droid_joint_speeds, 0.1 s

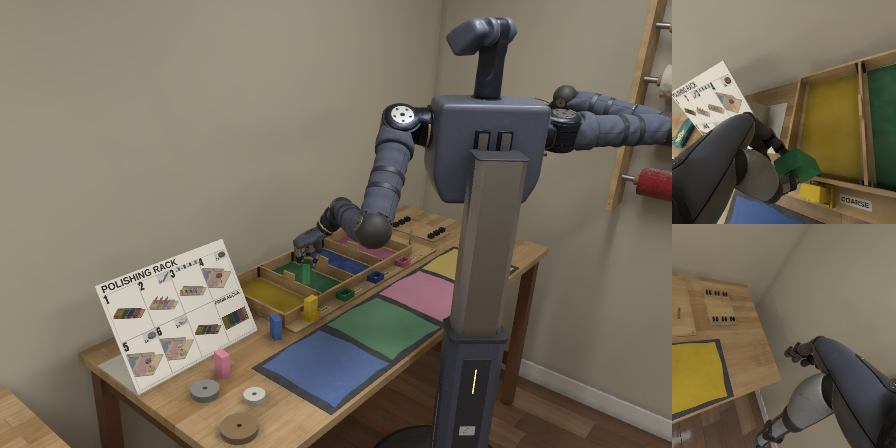R joints 101 88 -89 137 -109 74 -129, 420 -320 497, 0 0 -100, 100 0 0, 96, tips 15 -12 123, 21 106 124, 4 106 125, -13 107 122, -28 104 102. L joints -53 14 25 130 -9 -74 81, 154 472 182, 0 0 -100, -13 -99 0, 11, tips 15 -27 124, 15 -62 125, 7 -45 63, -10 -43 56, -22 -42 51. Torso joints 942. Base. Camera -1539 505 1009, 92 -7 -38, -6 -100 4

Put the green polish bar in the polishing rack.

[0.00, -0.01, 0.00, 0.00, 0.00, 0.00, 0.00, 0.00, 0.000, 0.000, 0.000, 0.000, 0.000, 0.000, 0.000, 0.000, 0.000, 0.000, 0.000, 0.000, 0.000, 0.000, 0.000, 0.04, 0.13, -0.32, 0.11, -0.14, 0.14, -0.25, 1.00, 0.000, 0.000, 0.000, 0.000, 0.000, 0.000, 0.000, 0.000, 0.000, 0.000, 0.000, 0.000, 0.000, 0.000, 0.000, 0.000, 0.000, 0.000, 0.00]
